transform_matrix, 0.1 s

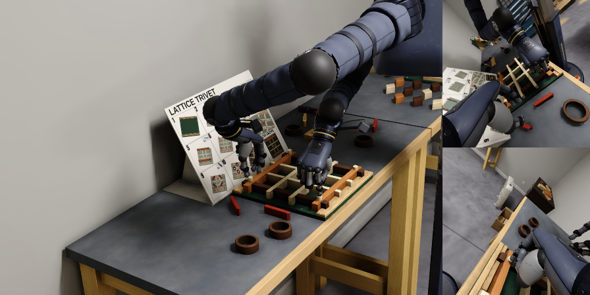R 248 248 63, 0 2 -100, 30 95 2, 0, tips 21 44 80, 18 44 123, 6 43 74, -10 41 66, -23 39 60. L 413 308 142, 0 0 -100, 37 93 0, 23, tips 15 -28 124, 24 -66 126, 6 -66 126, -10 -40 66, -21 -39 59. Base. Camera -2 1783 866, 29 -87 -39, -95 -29 -6
right matrix: -0.955 0.297 0.003 0.248 0.297 0.955 0.016 0.248 0.002 0.016 -1.000 0.063; gripper: 0.000; thumb: 0.021 0.044 0.080; index: 0.018 0.044 0.123; middle: 0.006 0.043 0.074; ring: -0.010 0.041 0.066; little: -0.023 0.039 0.060
left matrix: -0.928 0.372 0.000 0.413 0.372 0.928 0.000 0.308 0.000 0.000 -1.000 0.142; gripper: 0.023; thumb: 0.015 -0.028 0.124; index: 0.024 -0.066 0.126; middle: 0.006 -0.066 0.126; ring: -0.010 -0.040 0.066; little: -0.021 -0.039 0.059
base: 0.000 0.000 0.000

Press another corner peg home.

right matrix: -0.955 0.298 0.001 0.248 0.298 0.955 0.002 0.245 -0.001 0.002 -1.000 0.052; index: 0.017 0.048 0.125; little: -0.022 0.039 0.061
left matrix: -0.928 0.372 -0.001 0.413 0.372 0.928 0.000 0.308 0.001 -0.001 -1.000 0.142; gripper: 0.024; thumb: 0.015 -0.027 0.124; middle: 0.006 -0.067 0.126; ring: -0.010 -0.041 0.066; little: -0.021 -0.039 0.058
